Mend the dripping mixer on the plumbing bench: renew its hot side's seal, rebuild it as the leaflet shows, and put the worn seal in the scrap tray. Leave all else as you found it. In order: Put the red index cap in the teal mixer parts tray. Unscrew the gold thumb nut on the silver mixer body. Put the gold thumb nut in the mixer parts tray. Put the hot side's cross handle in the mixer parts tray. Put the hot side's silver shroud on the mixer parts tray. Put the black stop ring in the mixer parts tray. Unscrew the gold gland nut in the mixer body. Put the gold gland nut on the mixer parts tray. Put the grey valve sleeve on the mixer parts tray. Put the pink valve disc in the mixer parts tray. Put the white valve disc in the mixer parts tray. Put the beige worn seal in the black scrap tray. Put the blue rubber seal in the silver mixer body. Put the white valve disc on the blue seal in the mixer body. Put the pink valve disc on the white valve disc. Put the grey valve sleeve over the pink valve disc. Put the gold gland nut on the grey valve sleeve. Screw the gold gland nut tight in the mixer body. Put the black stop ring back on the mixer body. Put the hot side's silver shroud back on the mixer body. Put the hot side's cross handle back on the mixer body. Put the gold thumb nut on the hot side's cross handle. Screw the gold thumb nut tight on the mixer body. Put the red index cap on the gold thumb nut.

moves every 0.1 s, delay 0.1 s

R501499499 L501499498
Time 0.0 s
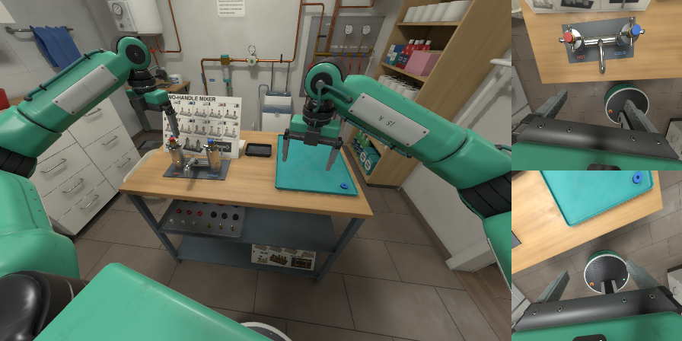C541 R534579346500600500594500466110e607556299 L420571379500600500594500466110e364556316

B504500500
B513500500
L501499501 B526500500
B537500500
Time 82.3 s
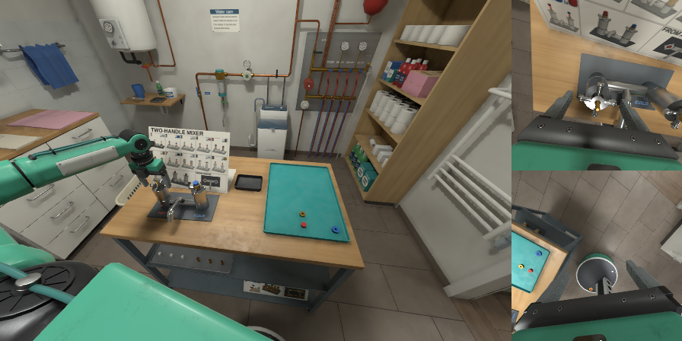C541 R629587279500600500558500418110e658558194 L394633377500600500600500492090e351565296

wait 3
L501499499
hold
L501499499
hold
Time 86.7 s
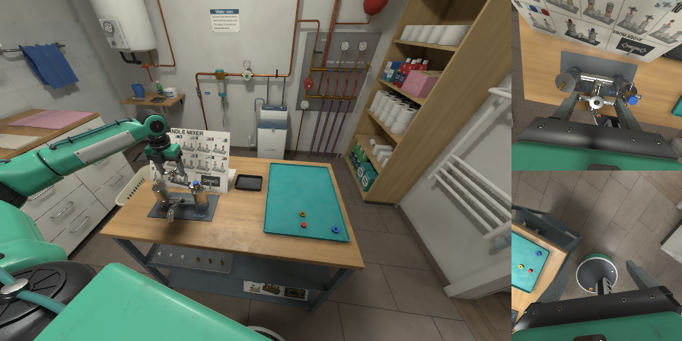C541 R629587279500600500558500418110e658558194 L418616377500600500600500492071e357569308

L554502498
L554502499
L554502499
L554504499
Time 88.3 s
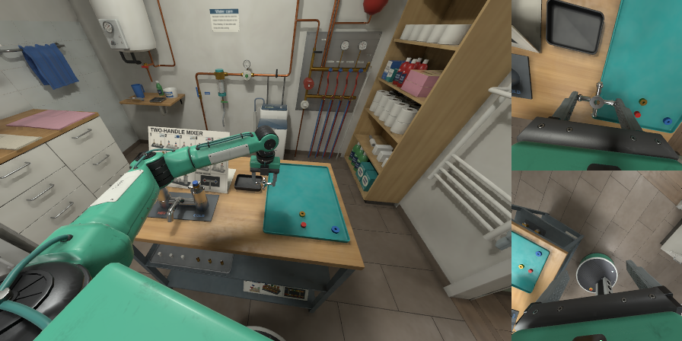C541 R629587279500600500558500418110e657558194 L510632378499600500600501492071e422588349

L551514499
L552513499
L550513500e552501498
L544517500
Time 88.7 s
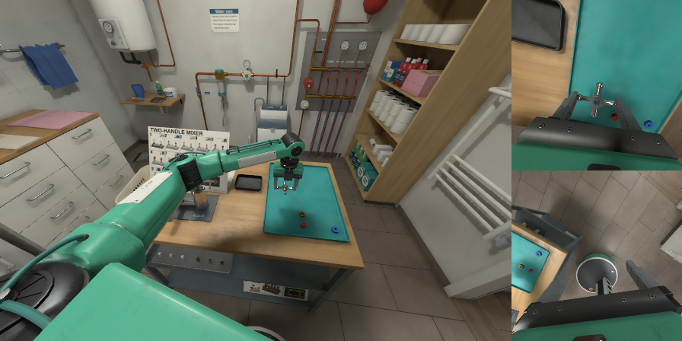C541 R629587279500600500558500418110e657558194 L532639378499600499600501493071e444591350

L536522500
L524528500
L514531501
L505528501
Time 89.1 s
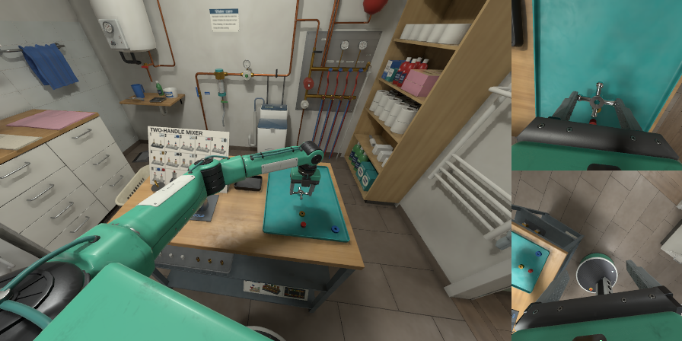C541 R629587279500600500558500418110e657558194 L548648378499600500600501492071e461593347

L500522500
L499514500
L499509499
L499505499
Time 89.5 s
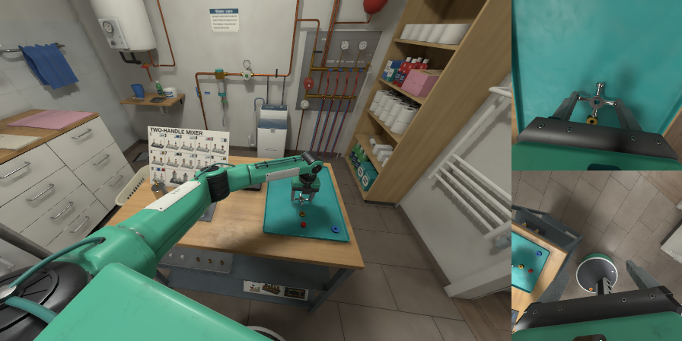C541 R629587279500600500558500418110e657558194 L550658379500600500600500492071e463598345

L498503500
L498503500
L499503500
L499502499
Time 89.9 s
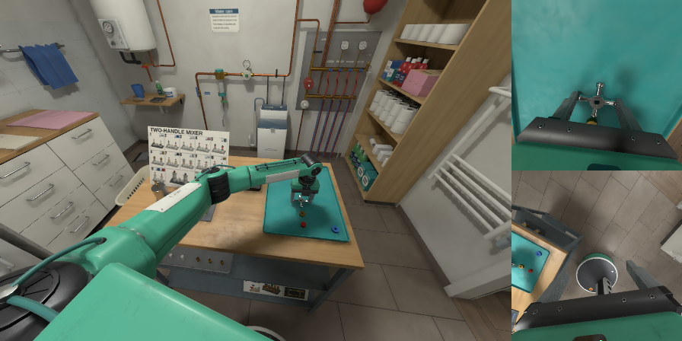C541 R629587279500600500558500418110e657558194 L550661379500600500600500492071e464599344

L499502499
hold
hold
L498499500
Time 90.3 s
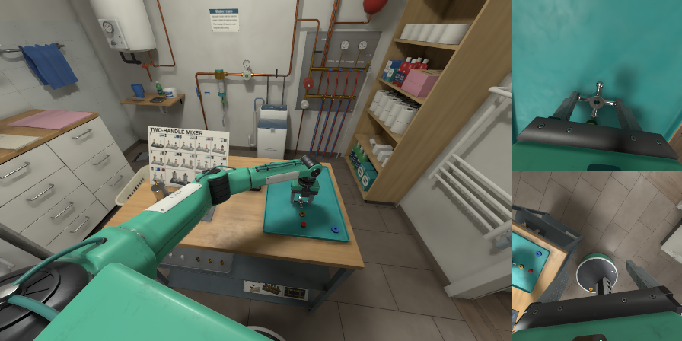C541 R629587279500600500558500418110e657558194 L550662379500600500600500492071e464600344

Le502496500
hold
hold
hold
hold
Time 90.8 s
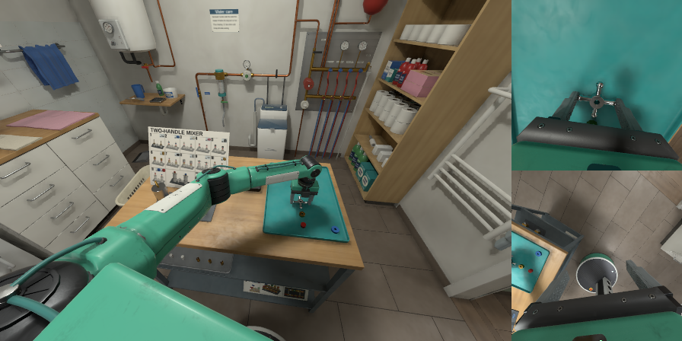C541 R629588279500600500558500418110e657558194 L550663379500600500600500492071e464599344

L499499499500500500519
hold
hold
hold
hold
